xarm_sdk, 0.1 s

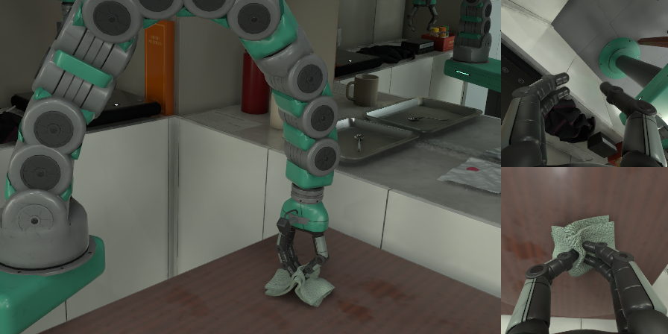R 296 -614 810, 0 2 -100, 18 98 2, 3, tips 0 -15 145, 12 5 146, -12 5 146. L 500 50 1064, 0 -1 -100, -92 -39 1, 45, tips 0 32 145, 12 -30 147, -12 -30 146. Camera -721 -924 1387, 87 36 -33, 40 -92 5
right.set_servo_cartesian([296.4, -614.2, 809.6, 178.7, -0.2, 169.7])
right.set_gripper_position(18)
right.move_thumb(0.0, -15.1, 145.1)
right.move_index(11.5, 4.9, 146.3)
right.move_middle(-11.5, 4.6, 146.4)
left.set_servo_cartesian([499.6, 50.4, 1063.7, 179.6, -0.3, -66.7])
left.set_gripper_position(305)
left.move_thumb(0.0, 32.0, 145.5)
left.move_index(11.5, -30.4, 146.7)
left.move_middle(-11.5, -30.3, 146.4)

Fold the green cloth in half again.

right.set_servo_cartesian([293.4, -633.6, 837.1, 178.7, -0.2, 169.7])
right.set_gripper_position(0)
right.move_thumb(0.0, 7.9, 133.9)
right.move_index(11.5, -12.8, 137.4)
right.move_middle(-11.5, -13.5, 137.1)
left.set_servo_cartesian([499.5, 50.2, 1063.4, 179.6, -0.3, -66.8])
left.set_gripper_position(308)
left.move_thumb(0.0, 32.9, 145.2)
left.move_index(11.5, -31.1, 146.6)
left.move_middle(-11.5, -30.6, 146.5)
